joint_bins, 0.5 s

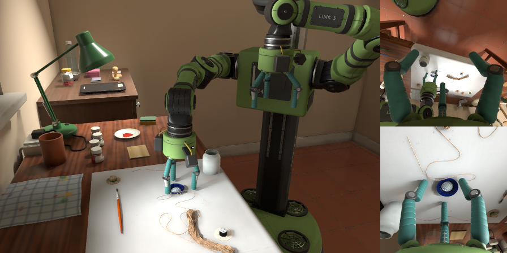R joints 98 -4 -125 25 -56 81 -58, 647 -83 766, 6 -1 -100, 99 -14 6, 70. L joints 127 25 -103 85 123 -97 58, 467 96 968, 0 0 -100, 0 100 0, 102. Torso joints 525. Camera 1219 288 1202, -80 -47 -37, -50 86 0

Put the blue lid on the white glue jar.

141 144 129 173 129 123 149 175 128 128 128 128 128 128 128 255 128
